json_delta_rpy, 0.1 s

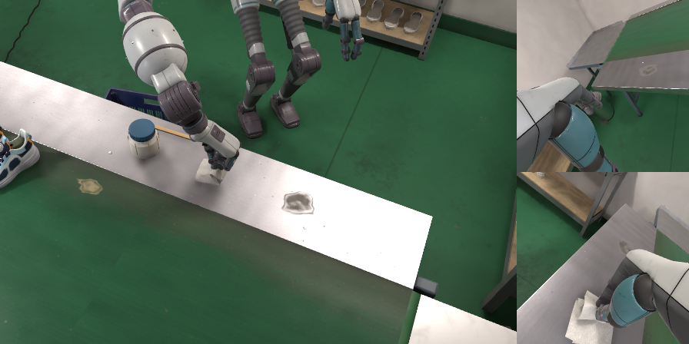R 828 -529 842, -7 -10 -99, 64 76 -12, 0, tips 19 48 154, 26 65 155, 9 56 78. L 673 -119 1052, 0 0 -100, -100 0 0, 119, tips 22 14 152, 30 -130 154, 6 -130 154. Camera 1678 -797 1997, -55 25 -80, 37 93 4

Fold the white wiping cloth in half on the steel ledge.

{"right": {"position": {"x": 4.2, "y": 7.2, "z": 5.0}}, "left": {"position": {"x": -0.3, "y": -0.8, "z": 0.0}}}
